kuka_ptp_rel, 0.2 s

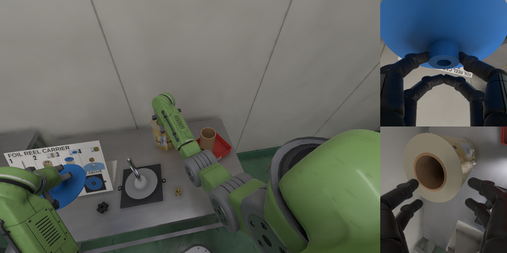R joints 0 28 20 58 27 -96 -145, 725 -205 249, 44 -4 -90, -89 9 -44, 73, tips 18 -44 147, 18 44 146, -18 43 147, -18 -44 146. L joints 5 -12 45 105 130 128 49, 543 257 372, 57 12 -81, -21 98 0, 35, tips 19 25 146, 18 -26 146, -18 -5 140, -18 5 140. Torso joints 815. Base. Camera 103 -38 920, 58 -32 -75, -48 -88 0

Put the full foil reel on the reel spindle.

R: PTP_REL {A1 0.55, A2 0.23, A3 0.22, A4 -0.08, A5 -0.36, A6 -0.39, A7 0.19}
R: GRIP(72.6)
L: PTP_REL {A1 0.08, A2 -0.13, A3 0.04, A4 0.15, A5 0.04, A6 0.04, A7 -0.07}
L: GRIP(20.1)
